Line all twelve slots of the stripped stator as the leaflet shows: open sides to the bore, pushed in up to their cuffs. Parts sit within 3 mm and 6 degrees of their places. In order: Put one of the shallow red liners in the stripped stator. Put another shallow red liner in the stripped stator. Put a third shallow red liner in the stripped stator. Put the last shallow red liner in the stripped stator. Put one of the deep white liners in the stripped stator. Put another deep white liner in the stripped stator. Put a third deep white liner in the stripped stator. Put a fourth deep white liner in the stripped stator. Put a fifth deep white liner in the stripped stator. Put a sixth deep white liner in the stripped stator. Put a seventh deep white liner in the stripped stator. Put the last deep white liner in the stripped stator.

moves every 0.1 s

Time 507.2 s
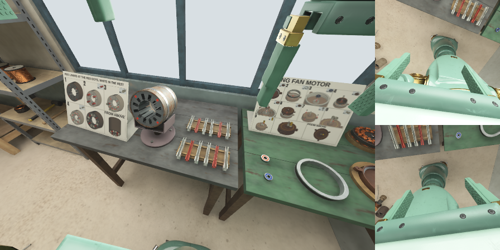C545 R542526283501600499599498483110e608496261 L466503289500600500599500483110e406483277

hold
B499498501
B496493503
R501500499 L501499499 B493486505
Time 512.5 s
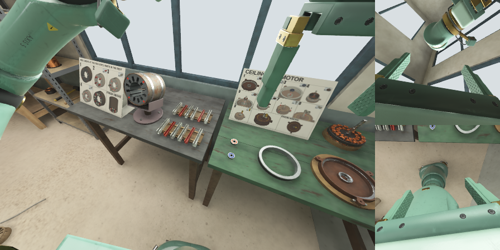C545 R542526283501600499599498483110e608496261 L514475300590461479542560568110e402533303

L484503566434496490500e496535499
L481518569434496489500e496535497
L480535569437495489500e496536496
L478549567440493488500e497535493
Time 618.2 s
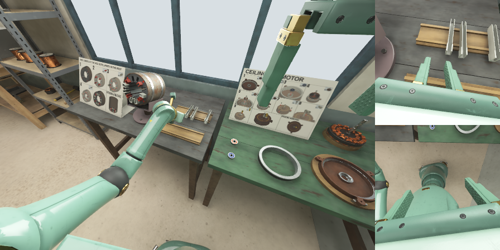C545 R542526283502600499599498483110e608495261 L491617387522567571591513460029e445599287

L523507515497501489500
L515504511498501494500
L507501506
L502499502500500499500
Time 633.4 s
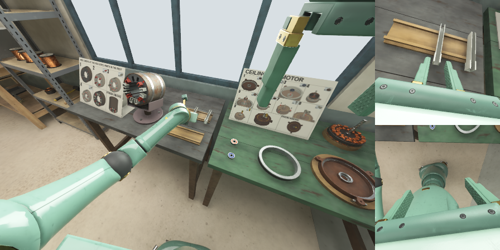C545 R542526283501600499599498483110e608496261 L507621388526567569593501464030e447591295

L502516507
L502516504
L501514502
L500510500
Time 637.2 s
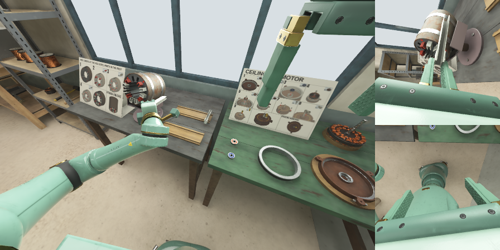C545 R542526283501600499599499483110e608496261 L459576357467516593497598481015e413591287

L474480495504503518500e464475500
L475481497505504518500
L475481498505504518500
L475482498504504518500
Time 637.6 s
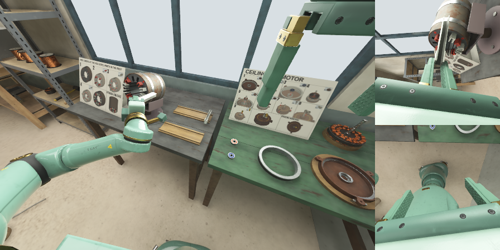C545 R542526283501600499599499483110e608496261 L448568356469501595470595489015e398580286

L475482500504505518500
L477483501505505517500
L478485502505505517500
L478485503505505518500
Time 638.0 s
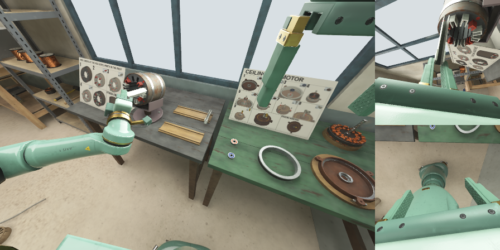C545 R542526283501600499599499483110e608496261 L439561357478488597446584498015e385567281

L478486504505506518500
L479488505504506518500
L481489506504506518500
L483490508505506517500
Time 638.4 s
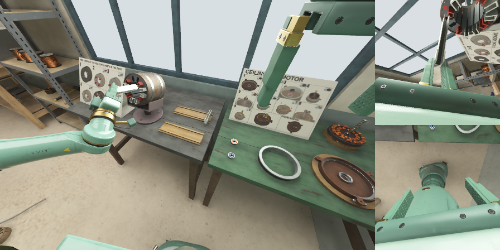C545 R542526283501600499599498483110e608496261 L431556359491477597426567508015e375556272

L484491509505506517500
L485492510505507518500
L487493510505507517500
L488494511506507517500
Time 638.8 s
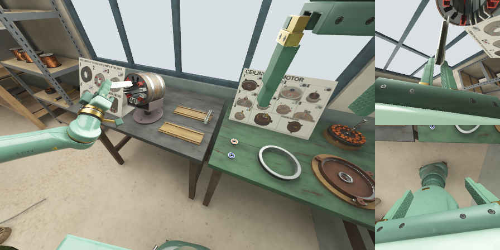C545 R542526283501600499599498483110e608496261 L426553364506469595413546521015e371550266

L489495515506507517500
L490498519506506516500
L493501525504504512500
L496504528503503507500
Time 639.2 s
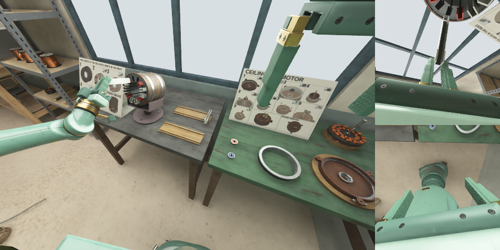C545 R542526283501600499599498483110e608496261 L422553373520465591408525530015e371549266

L500504523
L503503515
L503501507
L501500502500500500500
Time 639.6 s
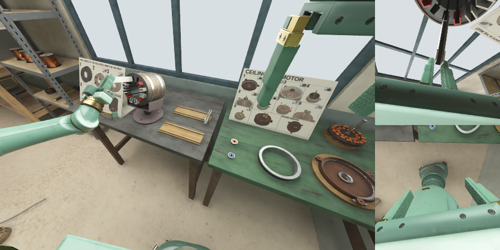C545 R542526283501600499599498483110e608496261 L423555379522465591408524531015e373552271

hold
hold
L502500501
L503501503
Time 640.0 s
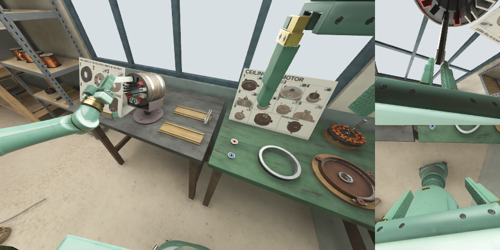C545 R542526283501600499599498483110e608496261 L423555379522465591408524531015e373552271

L503502505
L502502505
L502501504e503499505
L502500503e502498505
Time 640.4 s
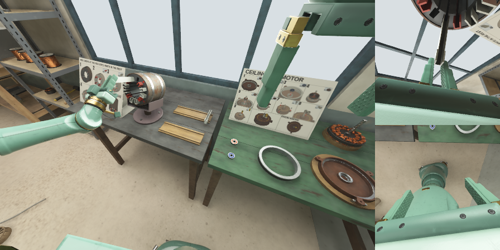C545 R542526283501600499599498483110e608496261 L424556381522464591408524532015e375553273

hold
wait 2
L500500499
hold
hold
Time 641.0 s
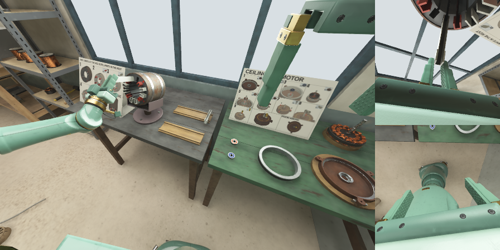C545 R542526283501600499599498483110e608495261 L424556381522464591408524531015e375553274

hold
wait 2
L503503505
L506505511
L508508519
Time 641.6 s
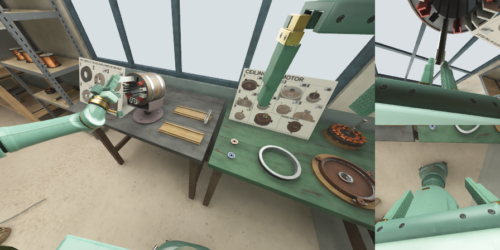C545 R542526283501600499599498483110e608495261 L426557385522464591408524532016e377554276

L510509523
L511509525
L511510524
L510509522
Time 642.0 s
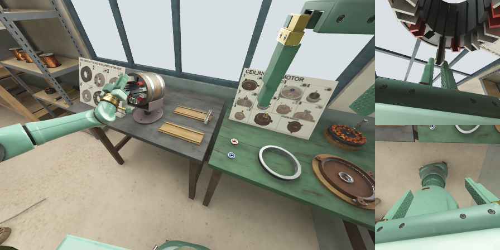C545 R542526283502600499599498483110e608495261 L430561395522464591408523532016e384559284

L509508519
L507507515
L505505510
L503503505
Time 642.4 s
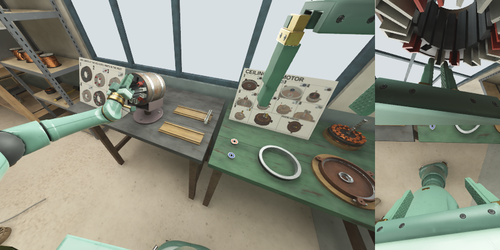C545 R542526283502600499599498483110e608495261 L433563401522464591408524531016e389561290

hold
hold
hold
hold
L501501501500500500514
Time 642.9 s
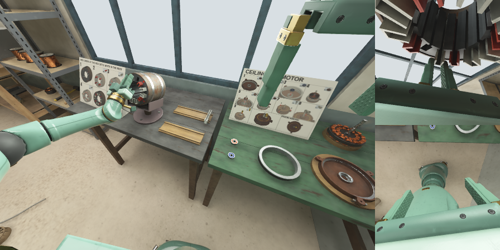C545 R542526283502600499599498483110e608495261 L433563401522464591408524531015e390561290

L501501501500500500505
hold
hold
L499498498
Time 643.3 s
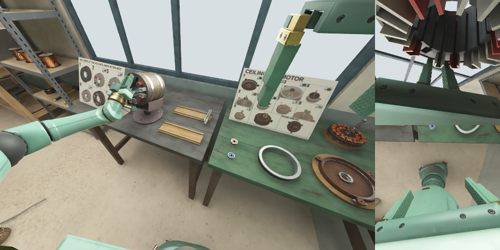C545 R542526283501600499599498483110e608495261 L433564401522464591408524531020e390561289

L496496492
L494495485500500499500
L494496478498498494500
L495499475495496489510e486496485
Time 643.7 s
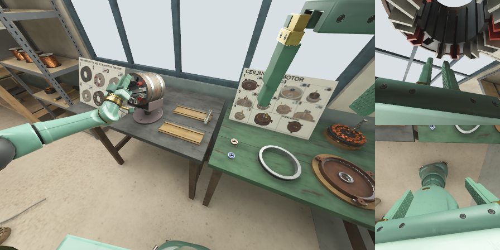C545 R542526283501600499599498483110e608495261 L431562395519464591409527530020e385561285

L498503478494494485500
L500505483494494483500
L502507486494494483500
L503507487494493483500
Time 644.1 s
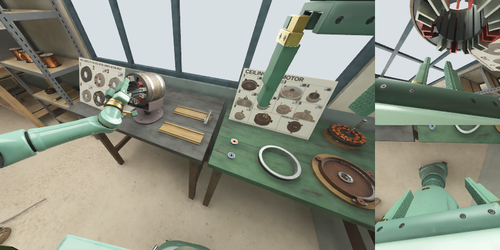C545 R542526283501600499599498483110e608496261 L430564388504471595415550519030e383562282

L506508487494493482500
L507508487495494482500
L509509487496494482500
L510511488496494481500
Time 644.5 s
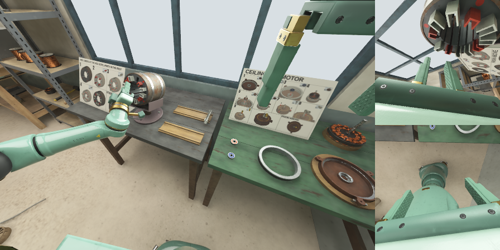C545 R542526283501600499599498483110e608495261 L433568382489479597430571507030e385567282

L512512489495494481500e512514506
L513512489495494482500
L516512490495494482500
L518514490495495481500
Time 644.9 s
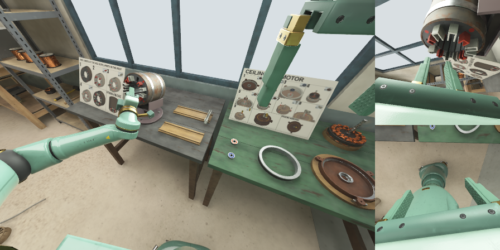C545 R542526283501600499599498483110e608495261 L438573378476492597452588496030e391574284

L519514491496495482500
L520515492496495482500
L522515493495495481500
L524516494495496481500
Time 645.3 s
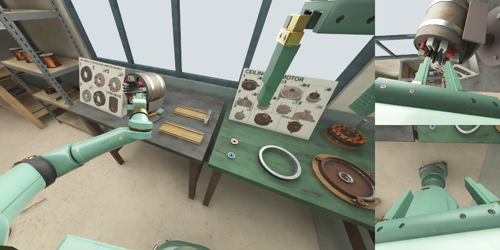C545 R542526283502600499599498483110e608495261 L446580375469506595479597487030e401583286

L526516494495496482500
L527517495495496482500e530518503
L528517496495497481500
L530517497495497481500
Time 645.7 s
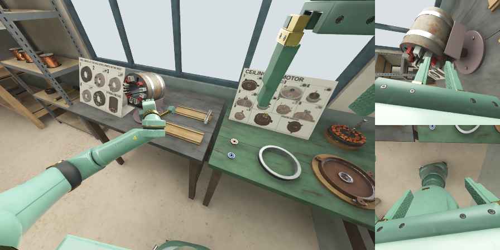C545 R542526283502600499599498483110e608495261 L457587373468522592506598479030e414592287

L532518497495497482500
L533517498495497482500
L534518499495497481500
L535518500495498481500e530507501
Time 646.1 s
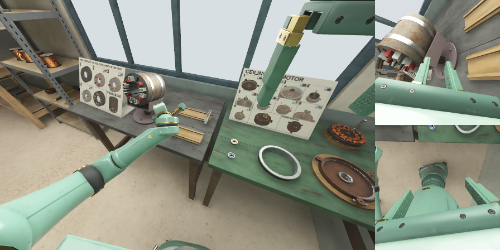C545 R542526283502600499599498483110e608495261 L471595372472537589533590473030e429598286

L536517501495498481500e528504501
L535516502495498481500
L535517502495499481500
L535516503495499481500
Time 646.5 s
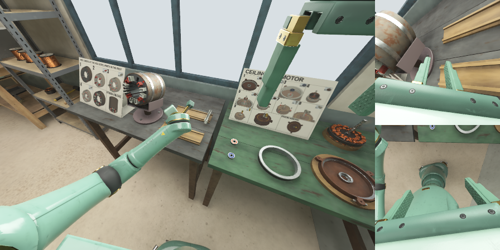C545 R542526283502600499599498483110e608495261 L485603373482550585557575468030e441599287

L536515503495499481500
L536514504495499481500
L535514504495500481500
L534513504495500481500e514495503
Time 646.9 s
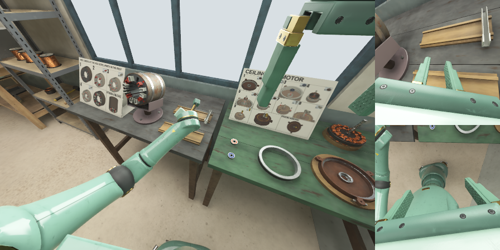C545 R542526283502600499599498483110e608495261 L500610375495560580576554464030e450599287

L533512504494500480500e512495504
L531511504494500481500
L530509505494500481500
L529508505494500481500
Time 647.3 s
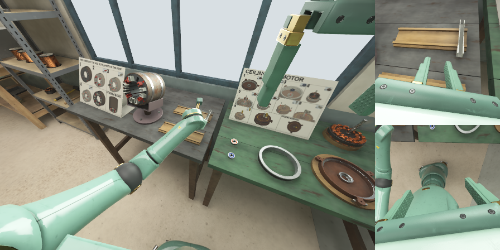C545 R542526283502600499599498483110e608495261 L512615376510565575587531462030e457596288

L527508504494501482500
L526507505494501484500
L521504505496500488500
L516502503497500493500
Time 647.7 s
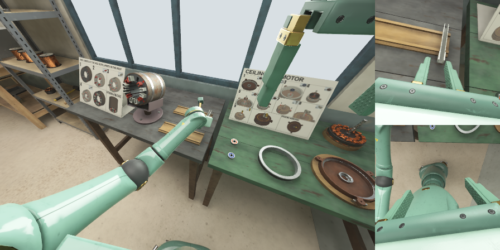C545 R542526283502600499599498483110e608495261 L525619379527567569592504460030e462593289

L508500501499501497500
hold
hold
hold
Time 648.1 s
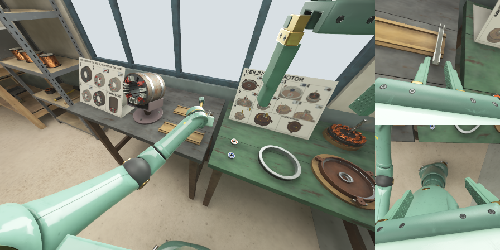C545 R542526283501600499599498483110e608495261 L527619379530567568591501459030e463593290

hold
L500504502
L501508505
L502513507
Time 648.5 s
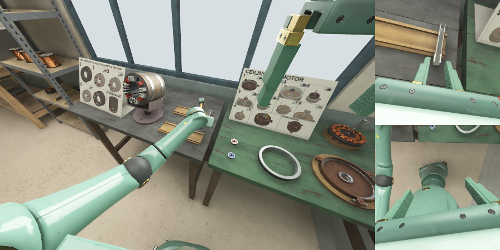C545 R542526283501600499599498483110e608495261 L528622381530567568591501459030e463592290

L502517506
L502516504
L501513502
L500510501
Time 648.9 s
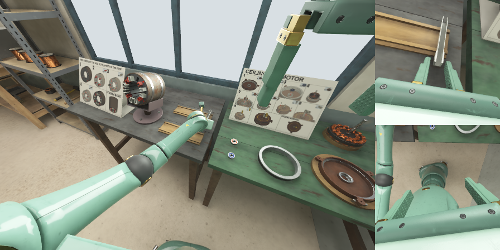C545 R542526283501600499599498483110e608495261 L528629382530567568591501459030e465590291

L500507500
hold
hold
L499499499500500500470
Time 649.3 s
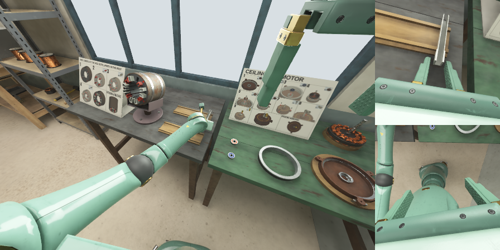C545 R542526283501600499599498483110e608495261 L529630382530567568591501459030e465590291

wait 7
L500499500
hold
hold
hold
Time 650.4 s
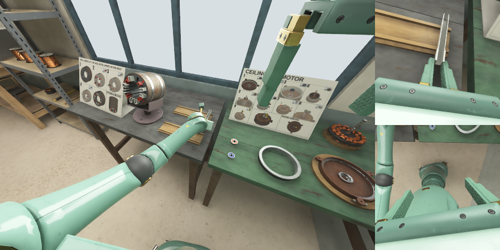C545 R542526283501600499599498483110e608495261 L528630382530567568591501459015e465590291

L495491494499500498500
L489483487498500495500
L482478482496500491500e473518490
L478475479493500486500e469518489
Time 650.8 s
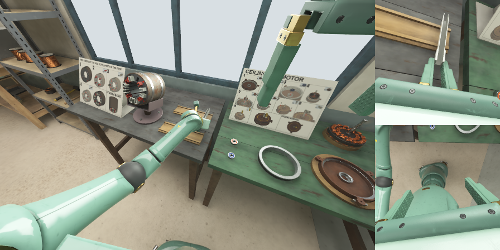C545 R542526283501600499599499483110e608496261 L523623377536567565591490460015e458596288

L478475479491500483500
L480478480491500483500
L479479480491500483500
L478479480490499483500
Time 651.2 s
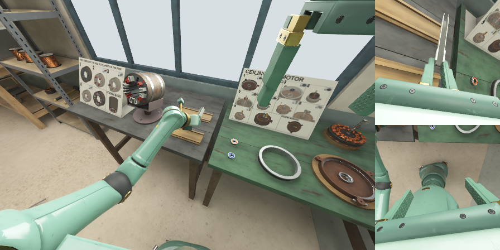C545 R542526283501600499599499483110e608495261 L515615369550565558586467462015e447602283

L477478481490499483500
L477478481490500483500
L476478481489500483500
L475478481489499483500
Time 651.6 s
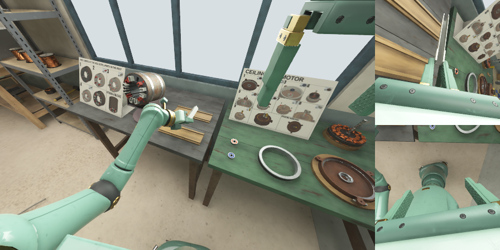C545 R542526283501600499599499483110e608495261 L505605360566557548574439472015e438605278

L473477481489499483500
L472477482489499483500
L472478483489499483500
L471478484490498483500
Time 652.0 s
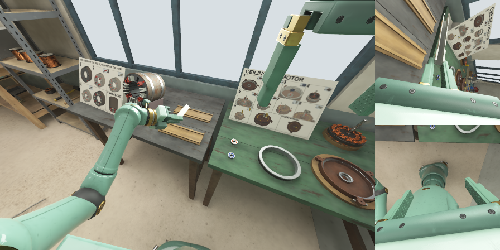C545 R542526283501600499599499483110e608496261 L493596353578547542557420484015e427606274

L470477485490498483500
L470477486489498483500
L470477487489498483500
L470477488490498483500e482499487
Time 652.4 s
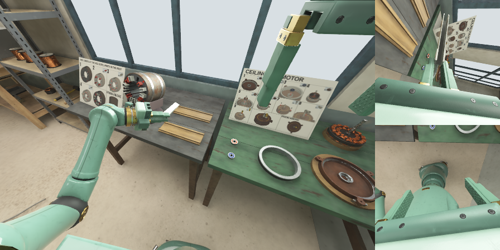C545 R542526283501600499599499483110e608496261 L481586347586533539537407499015e417606268

L470478490490497483500e484499486
L470478491489497483500e484499486
L470479492489497484500e485498487
L470479493490497484500
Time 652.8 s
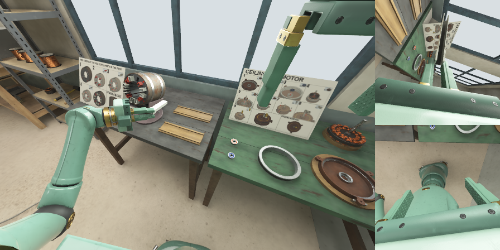C545 R542526283501600499599499483110e608496261 L469578343590519539514402515015e410605263

L470479495490496483500
L471480497490496483500
L472481499490496484500
L472482500490496484500e495500492
